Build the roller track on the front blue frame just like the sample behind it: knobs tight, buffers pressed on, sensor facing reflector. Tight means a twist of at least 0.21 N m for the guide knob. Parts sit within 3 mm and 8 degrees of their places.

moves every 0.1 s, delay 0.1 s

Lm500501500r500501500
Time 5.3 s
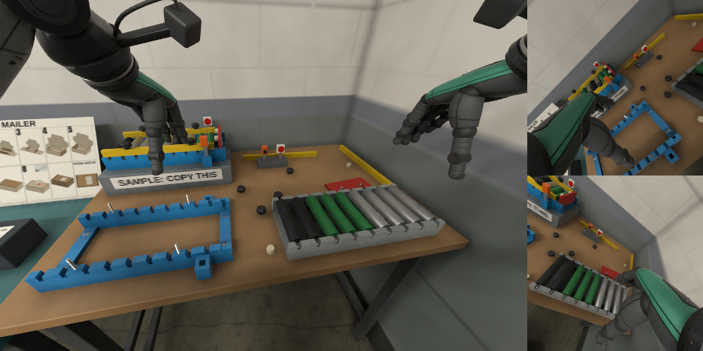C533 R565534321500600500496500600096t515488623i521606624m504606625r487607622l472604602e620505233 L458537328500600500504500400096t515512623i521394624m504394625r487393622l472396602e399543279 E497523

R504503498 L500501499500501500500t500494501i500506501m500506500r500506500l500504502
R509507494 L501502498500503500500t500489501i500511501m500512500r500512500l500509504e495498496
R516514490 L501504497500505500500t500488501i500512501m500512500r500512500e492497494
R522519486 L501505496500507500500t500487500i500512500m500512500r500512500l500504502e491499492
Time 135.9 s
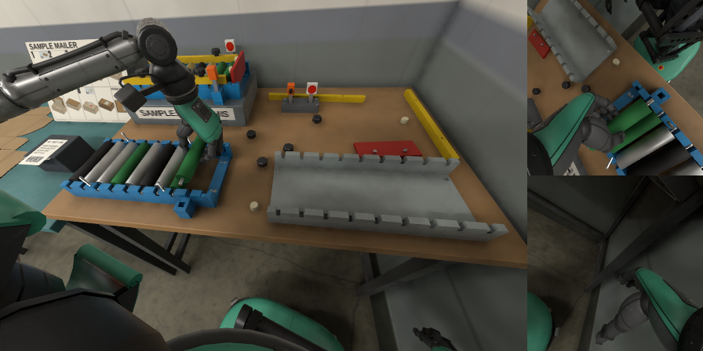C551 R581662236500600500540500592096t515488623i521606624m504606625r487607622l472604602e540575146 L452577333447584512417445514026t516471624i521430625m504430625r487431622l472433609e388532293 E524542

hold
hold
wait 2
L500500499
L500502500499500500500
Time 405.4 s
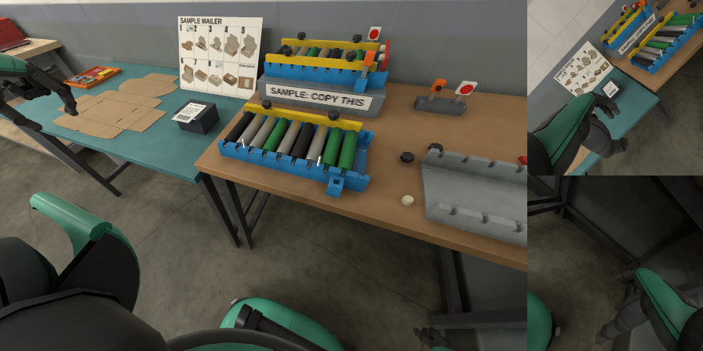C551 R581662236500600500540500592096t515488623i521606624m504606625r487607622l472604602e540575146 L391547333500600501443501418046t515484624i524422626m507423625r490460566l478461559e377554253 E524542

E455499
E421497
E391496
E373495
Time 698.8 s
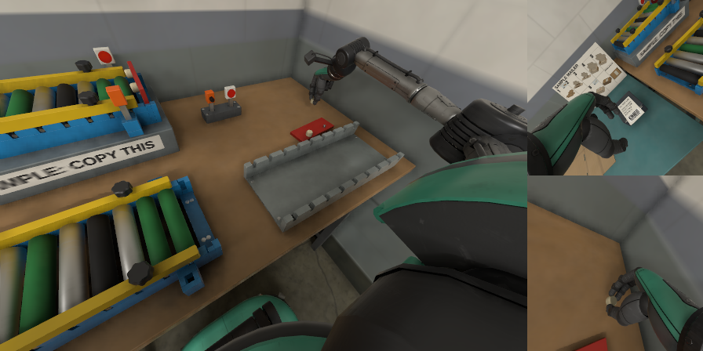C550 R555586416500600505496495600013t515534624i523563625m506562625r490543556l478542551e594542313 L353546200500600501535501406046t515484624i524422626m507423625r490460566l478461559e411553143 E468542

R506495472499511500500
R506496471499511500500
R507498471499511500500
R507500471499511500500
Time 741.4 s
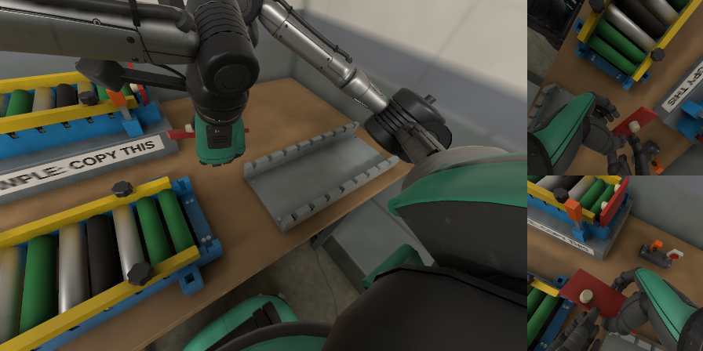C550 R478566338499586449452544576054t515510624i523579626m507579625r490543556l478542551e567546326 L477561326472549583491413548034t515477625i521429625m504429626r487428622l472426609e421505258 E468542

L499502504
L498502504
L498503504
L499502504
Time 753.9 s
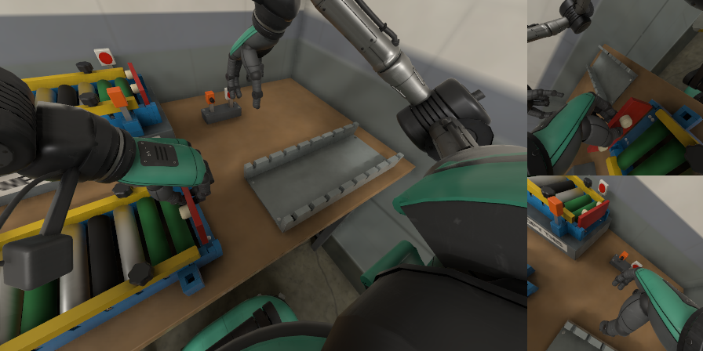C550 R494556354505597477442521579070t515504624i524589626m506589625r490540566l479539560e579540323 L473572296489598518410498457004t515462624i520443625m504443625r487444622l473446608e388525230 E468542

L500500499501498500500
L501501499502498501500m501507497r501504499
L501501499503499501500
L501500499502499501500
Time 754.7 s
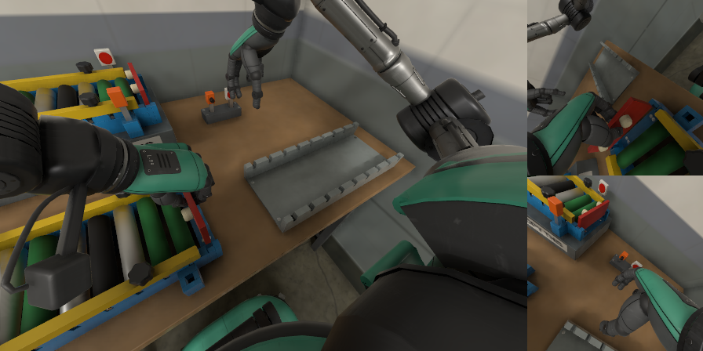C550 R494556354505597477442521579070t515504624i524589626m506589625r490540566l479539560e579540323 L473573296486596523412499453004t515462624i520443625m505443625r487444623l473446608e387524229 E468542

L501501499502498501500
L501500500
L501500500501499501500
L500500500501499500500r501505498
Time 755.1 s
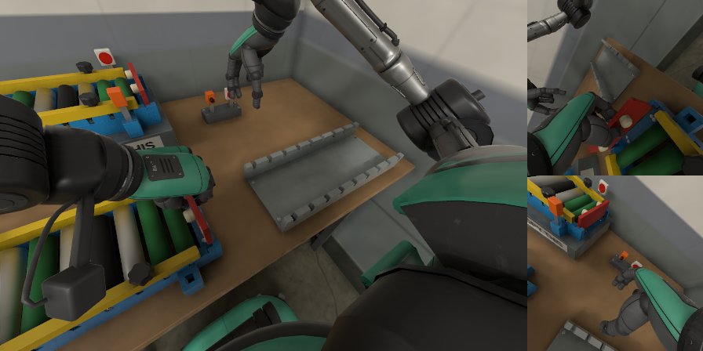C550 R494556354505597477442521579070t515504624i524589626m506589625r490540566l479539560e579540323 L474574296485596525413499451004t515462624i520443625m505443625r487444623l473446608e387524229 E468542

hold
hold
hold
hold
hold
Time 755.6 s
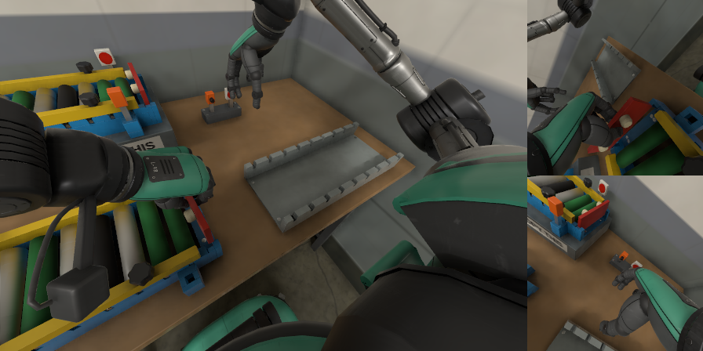C550 R494556354505597477442521579070t515504624i524589626m506589625r490540566l479539560e579540323 L474574296484595525413499450004t515462624i520443625m505443625r488445622l473446608e387525229 E468542

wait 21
L501500499500501501500
hold
L500500499500501501500
hold
L500500500500502500500
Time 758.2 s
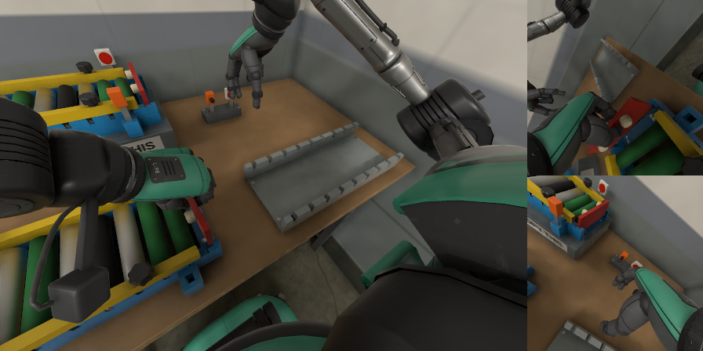C550 R494556354505597477442521579070t515504624i524589626m506589625r490540566l479539560e579540323 L474575296484595526413498451004t515462624i520443625m505443625r488445622l473446608e387525230 E468542

L500500500500502500500i500517492r500506497
L501499499500502501500
L501499499
L501499499500501500500
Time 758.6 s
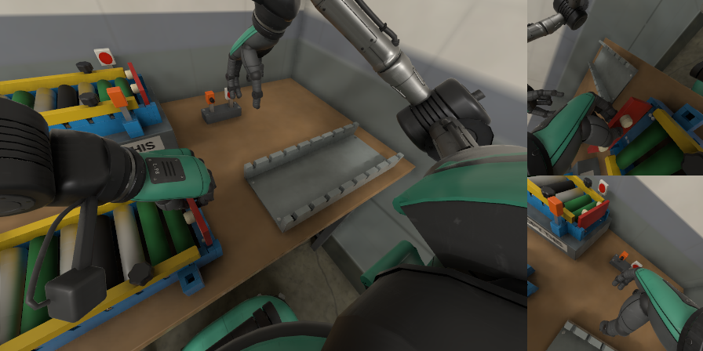C550 R494556354505597477442521579070t515504624i524589626m506589625r490540566l479539560e579540323 L474575296484595526412498453004t515462624i522443625m505443625r487445622l473446608e388525230 E468542

L500500499500501500500i498516493m499506497r501505498
hold
hold
hold
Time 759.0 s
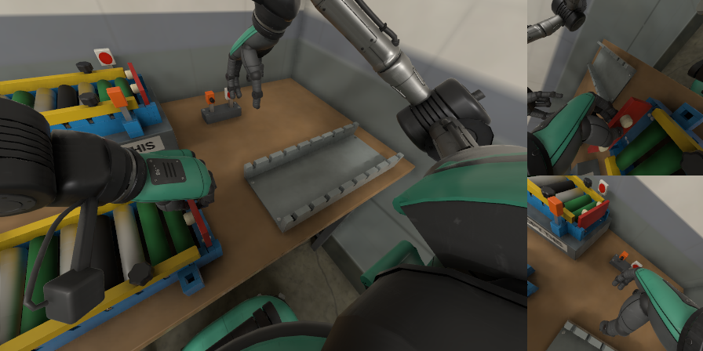C550 R494556354505597477442521579070t515504624i524589626m506589625r490540566l479539560e579540323 L474576296484595526411497455004t515462624i522443625m504443625r487445622l473446608e387525230 E468542

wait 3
L500499500
L500500500
L500501500
L500502500
L500502500
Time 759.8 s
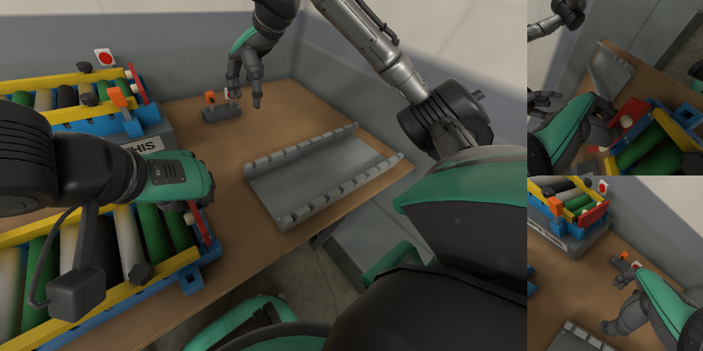C550 R494556354505597477442521579070t515504624i524589626m506589625r490540566l479539560e579540323 L474576296484595526411497454004t515462624i523443625m503443625r487445622l473446608e387525230 E468542

L501502500
L501502499
L500502499
L500501499
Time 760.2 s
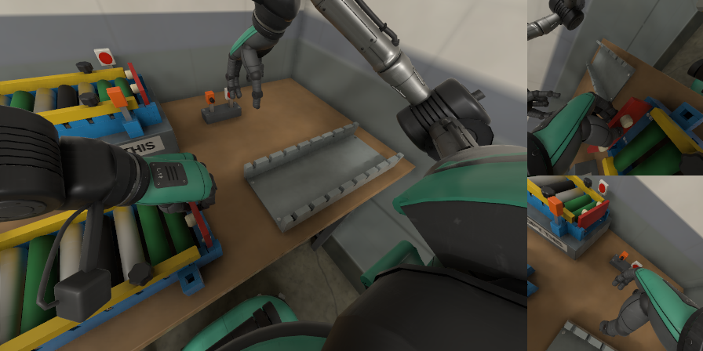C550 R494556354505597477442521579070t515504624i524589626m506589625r490540566l479539560e579540323 L474578296484595526411497454004t515462624i523443625m503443625r487445622l473446608e387526230 E468542

L500501500e501497501
L500502500
L500502500
L500502499
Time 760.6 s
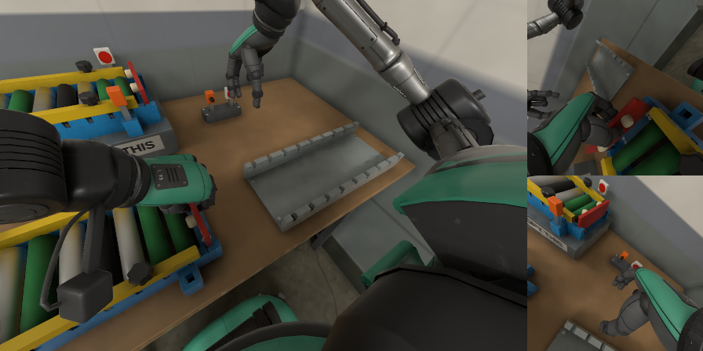C550 R494555353505597477442521579070t515504624i524589626m506589625r490540566l479539560e579540323 L474578296484595526411497455004t515462624i523443625m503444625r487445622l473446608e388525230 E468542

L500502499
L500502500
L500502500
L500502500i497517493m501505499r501505498
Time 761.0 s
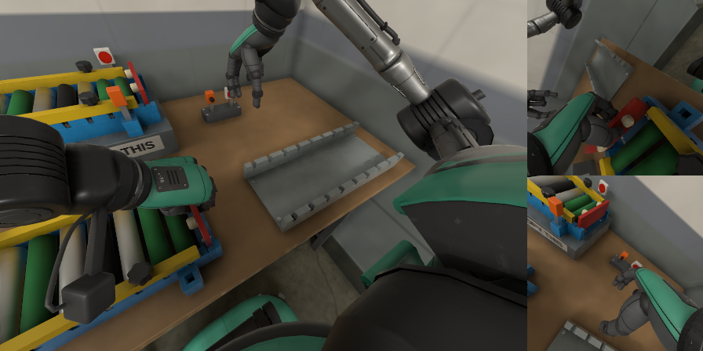C550 R494555353505597477442521579070t515504624i524589626m506589625r490540566l479539560e579540323 L474579296484595526411497455004t515462624i523443625m503444624r487445622l473446608e387526230 E468542

L500502500
L500502500
L500502500
L501503500
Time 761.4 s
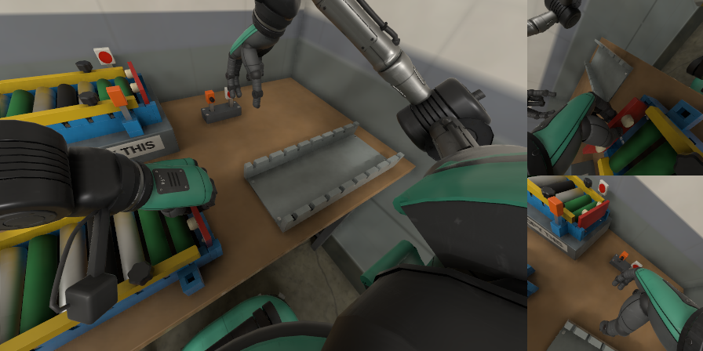C550 R494555354505597477442521579070t515504624i524589626m506589625r490540566l479539560e579540323 L474580296484595526411497455004t514462624i519442625m504443626r487445622l473446608e387526230 E468542

L501504501499500500500
L500500500500500500500
L500499500500500500500
hold
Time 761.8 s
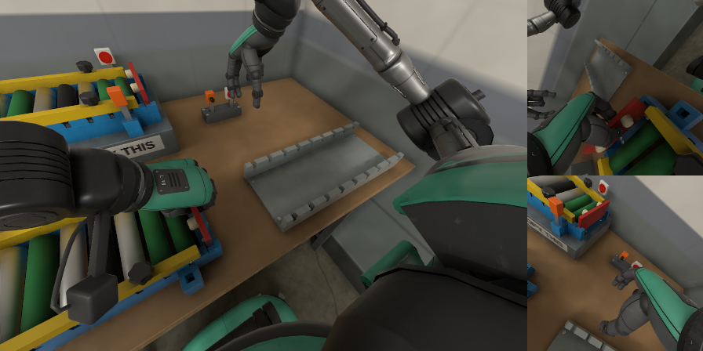C550 R494555354505597477442521579070t515504624i524589626m506589625r490540566l479539560e579540323 L474580296484595527411497455004t514462624i519442625m504443626r487445622l473446608e388526230 E468542

hold
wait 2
Li501518492m501506497l499500500
L500499501499500500500
hold
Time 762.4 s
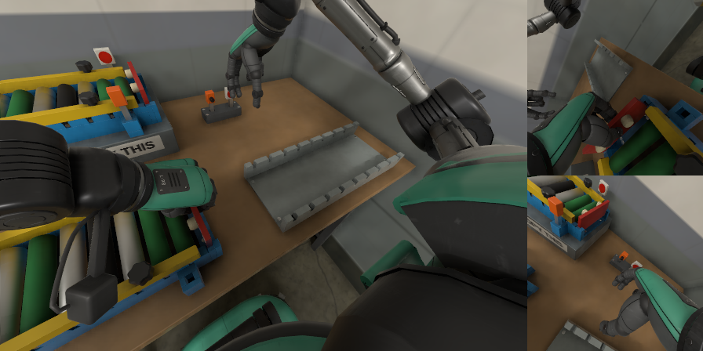C550 R494555354505597477442521579070t515504624i524589626m506589625r490540566l479539560e579540323 L474580296484595526411497455004t514462624i520442625m504443626r487445622l473446609e388526230 E468542

L501499500499500500500
L501498500
L500497500499501499500
L500497500498501499500
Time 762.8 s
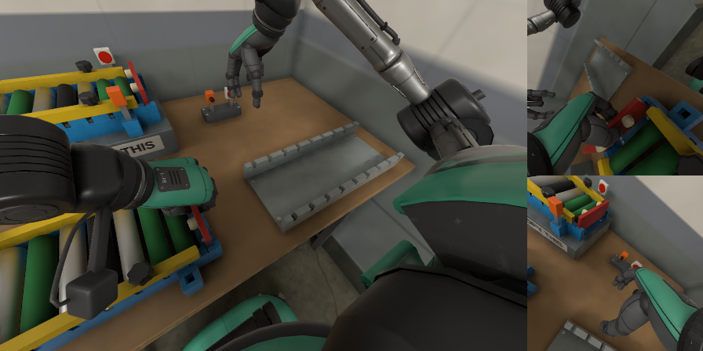C550 R494555353505597477442521579070t515504624i524589626m506589625r490540566l479539560e579540323 L474580296484595525411496455004t515462624i521443625m505443626r487445622l472446609e388526231 E468542

L500497499
L501497499499500500500
L501497499498500499500
L501497499
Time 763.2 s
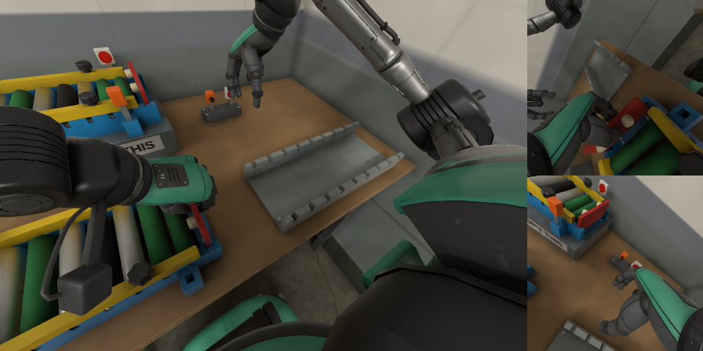C550 R494555353505597477442521579070t515504624i524589626m506589625r490540566l479539560e579540323 L474579296485596523410496456004t515462624i521443625m505443626r487445622l472446609e388526231 E468542

L501497499498500499500
L501497499498500499500
L500497499498500499500
L500497499498500499500
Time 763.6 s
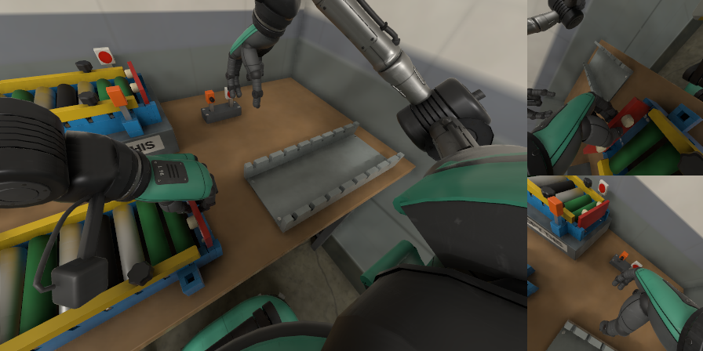C550 R494555353505597477442521579070t515504624i524589626m506589625r490540566l479539560e579540323 L474578295486597520410496456004t515462624i521443625m505443626r487445622l472446609e388526231 E468542

L501497500499500499500
L501497500499500499500
L500497499499500499500
L500498499
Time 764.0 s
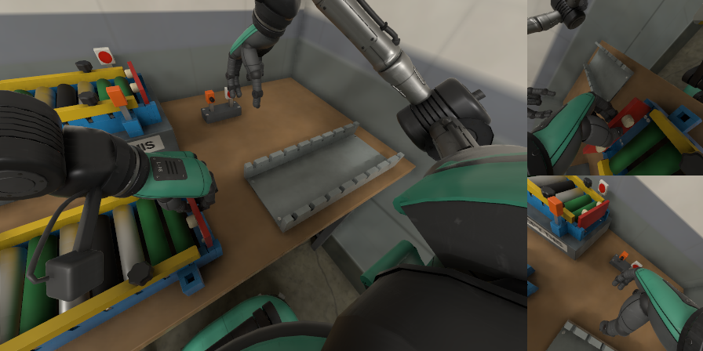C550 R494555353505597477442521579070t515504624i524589626m506589625r490540566l479539560e579540323 L474578295488598518410497456004t515462624i521443625m505443626r487445622l472446609e388526231 E468542

hold
hold
Lt502472487i498517493l501500500
hold
hold
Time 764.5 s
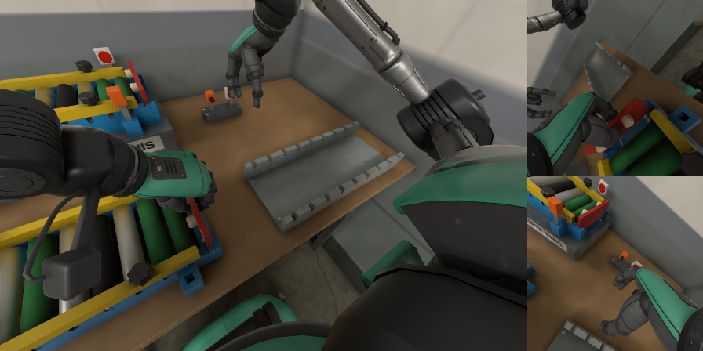C550 R494555353505597477442521579070t515504624i524589626m506589625r490540566l479539560e579540323 L474578295488598517410497456004t515462624i520442625m505443626r487445622l473446609e388526231 E468542

Li501518492m500507497r501506497
hold
hold
L501498499
Li497516493m500506497r501504498
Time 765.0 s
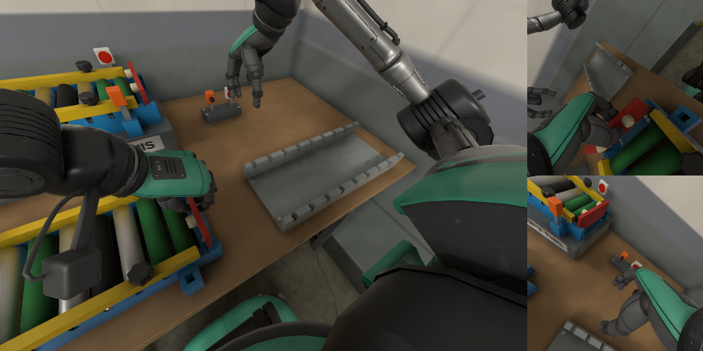C550 R494555353505597477442521579070t515504624i524589626m506589625r490540566l479539560e579540323 L474577295488598517410497456004t515462624i523443625m505444625r487446621l473446609e388526231 E468542

L501499498
hold
hold
L501499499499500499500t503472487i499517492
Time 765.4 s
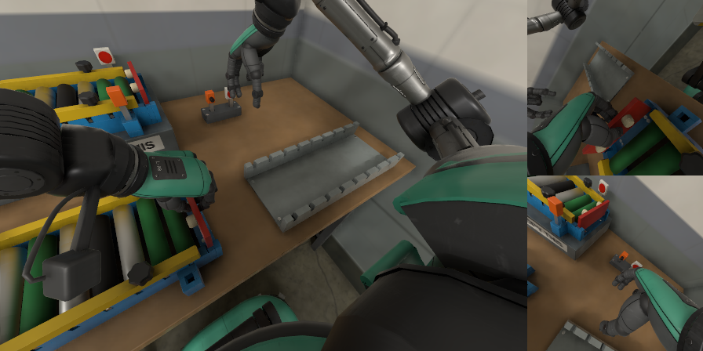C550 R494555353505597477442521579070t515504624i524589626m506589625r490540566l479539560e579540323 L474577295488598517410497456004t515462624i521443625m504443625r488445621l473446609e388526231 E468542

L500500499
hold
L500500500499500500500
L501500500498500499500
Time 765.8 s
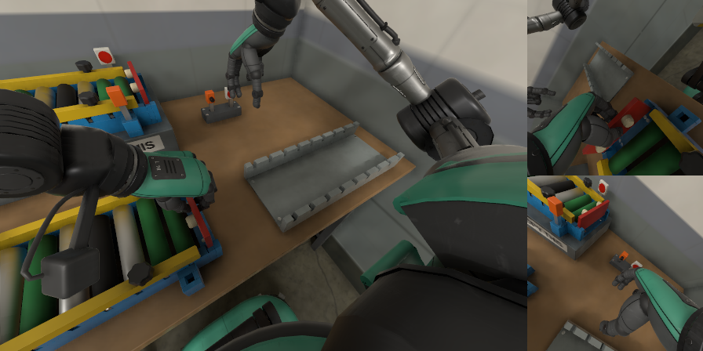C550 R494555353505597477442521579070t515504624i524589626m506589625r490540566l479539560e579540323 L474578295489598517410497456004t515462624i521443625m504443625r488445621l473446609e388526231 E468542

L501500500
L501500499
L501500499499500500500
L501500500499500499500
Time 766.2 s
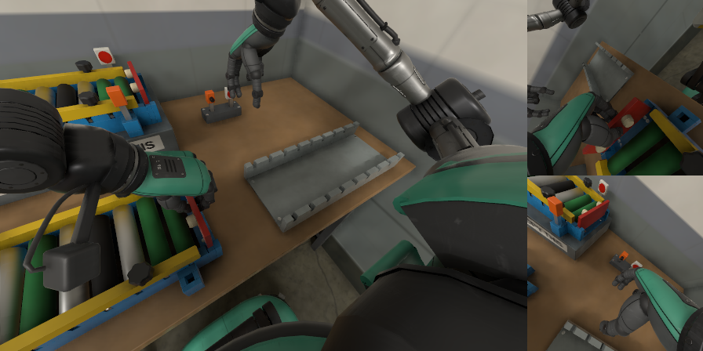C550 R494555353505597477442521579070t515504624i524589626m506589625r490540566l479539560e579540323 L474578295490598515410497456004t515462624i521443625m504443625r488445621l473446609e388527231 E468542

L501500500499500499500
L500500499499500499500
L500500499
hold
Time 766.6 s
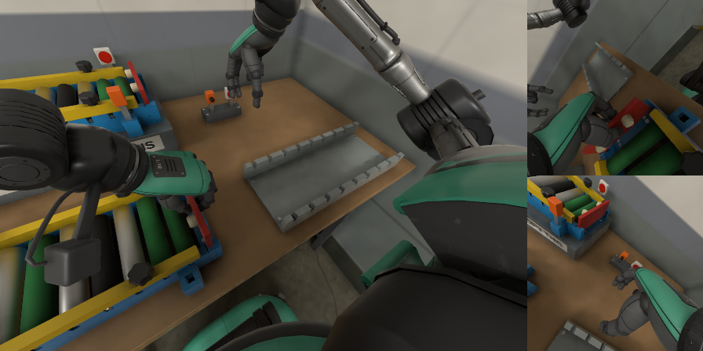C550 R494555353505597477442521579070t515504624i524589626m506589625r490540566l479539560e579540323 L474579295491599513410497456004t515462624i521443625m504443625r488445621l473446609e388527231 E468542

L501500499499500500500
hold
hold
hold
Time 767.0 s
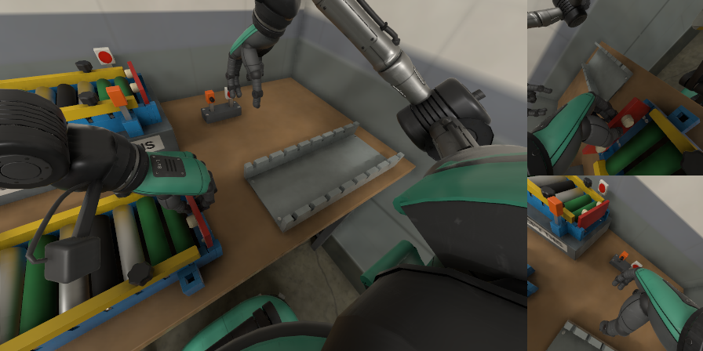C550 R494555353505597477442521579070t515504624i524589626m506589625r490540566l479539560e579540323 L474579295491599512410497456004t515462624i520443625m504443625r488445621l473446609e388528231 E468542

hold
L500500499
hold
L500501499
L500502499
L500502499
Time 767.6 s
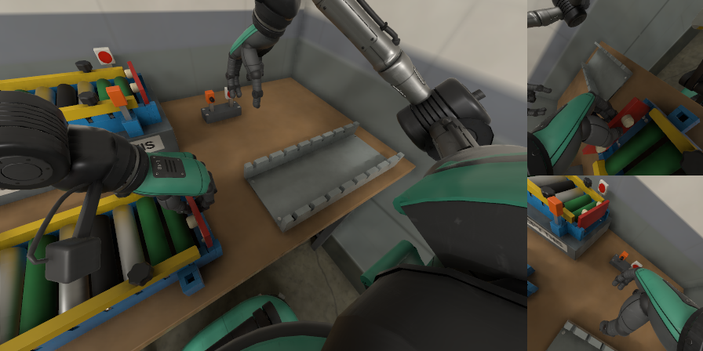C550 R494555353505597477442521579070t515504624i524589626m506589625r490540566l479539560e579540323 L474580295491599512410497456004t515462624i521442625m504443625r488445621l473446609e388528231 E468542

L500501499
L500501499
L501501500
L501501500
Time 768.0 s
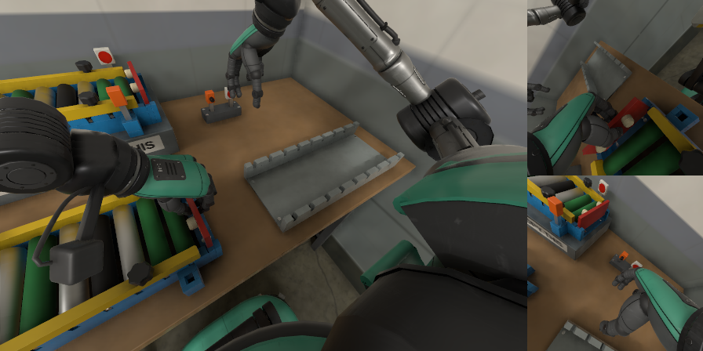C550 R494555353505597477442521579070t515504624i524589626m506589625r490540566l479539560e579540323 L474581295491599512410497456004t515462624i521442625m504443625r488445621l473446609e388528231 E468542

L500502499m500507496r500503499
L500502499
L500501499
L501501500
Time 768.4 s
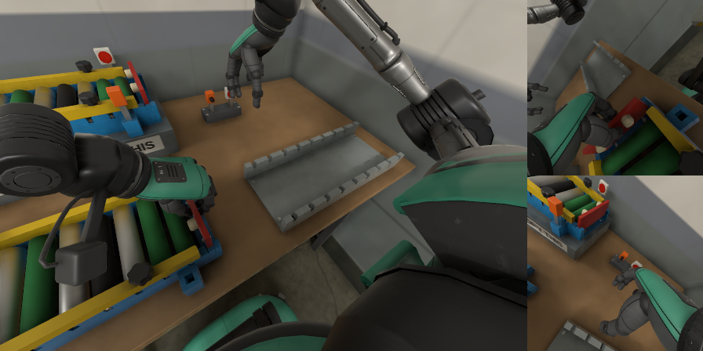C550 R494555353505597477442521579070t515504624i524589626m506589625r490540566l479539560e579540323 L474582295491599512410497456004t515462624i520442625m504443625r487445621l473446609e388529231 E468542

L501502500
hold
L500501500
L500502500
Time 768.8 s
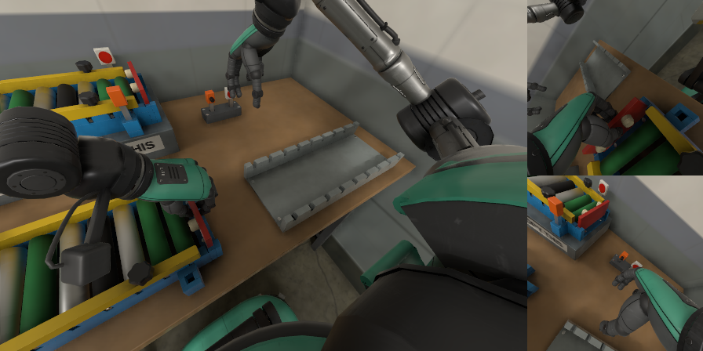C550 R494555353505597477442521579070t515504624i524589626m506589625r490540566l479539560e579540323 L474583296491599512410497456004t515462624i520443625m504444625r487445622l473446609e388530232 E468542

L500503501
L500504501
L500505500
L500500500
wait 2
